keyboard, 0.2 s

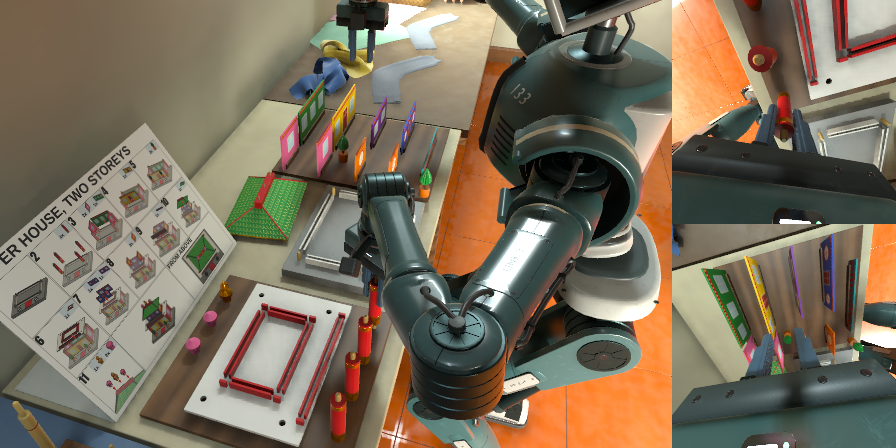R 59 516 1205, 0 100 0, 95 0 -30, 30. L 65 661 587, 0 100 0, -67 0 74, 21. Base. Camera 749, 0 65 76, 100 0 0

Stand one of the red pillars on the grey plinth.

L> a3 r23 w19 x21
